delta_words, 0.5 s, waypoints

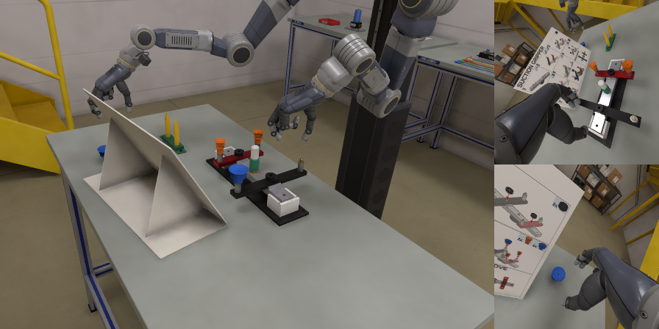R -380 483 1131, 1 100 0, -87 1 -49, 71, tips 15 4 124, 23 89 125, 6 90 125, -10 41 66, -21 39 59. L 130 422 891, 1 100 0, 99 -1 -13, 47, tips 15 -16 124, 23 -78 125, 6 -78 125, -10 -40 66, -22 -39 60. Base. Camera 635, 2 50 87, 100 -5 0

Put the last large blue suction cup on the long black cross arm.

R left 28 down 36 near 26 ccw 1 tipleft 1 open 1t500500500i500500500m500500500r500500500l500500500 L right 45 near 116 ccw 29 open 1t500501500i500500500m500500500r500500500l500500500 B500500500
